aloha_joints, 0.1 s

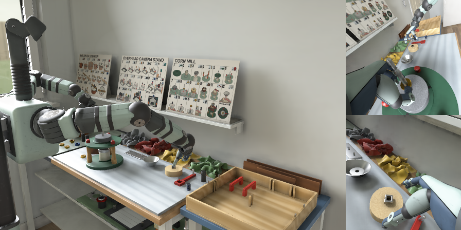R joints 106 43 23 64 -14 -35 -37, 605 -318 78, -13 43 -89, 96 28 0, 81, tips 13 -10 103, 20 90 104, 6 90 105, -8 34 55. L joints 122 47 55 116 26 -15 -47, 449 73 192, -29 -31 -91, -75 67 0, 11, tips 14 -22 91, 15 -54 92, 5 -37 57, -8 -35 51. Torso joints 788. Base. Camera -376 -1211 657, 70 66 -25, 68 -73 -1
[2.122, 0.820, 0.960, 2.018, 0.457, -0.258, -0.819, 0.13, 0.014, -0.022, 0.091, 0.015, -0.054, 0.092, 0.005, -0.037, 0.057, -0.008, -0.035, 0.051, 1.849, 0.757, 0.394, 1.117, -0.245, -0.608, -0.647, 1.00, 0.013, -0.010, 0.103, 0.020, 0.090, 0.104, 0.006, 0.090, 0.105, -0.008, 0.034, 0.055, 0.788, 0.000, 0.000, 0.000]

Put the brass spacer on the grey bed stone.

[2.110, 0.822, 0.952, 2.021, 0.447, -0.246, -0.830, 0.10, 0.014, -0.023, 0.091, 0.015, -0.051, 0.090, 0.005, -0.037, 0.056, -0.008, -0.035, 0.051, 1.849, 0.757, 0.394, 1.117, -0.245, -0.608, -0.647, 0.99, 0.013, -0.010, 0.103, 0.020, 0.090, 0.104, 0.006, 0.090, 0.105, -0.008, 0.034, 0.055, 0.788, 0.000, 0.000, 0.000]
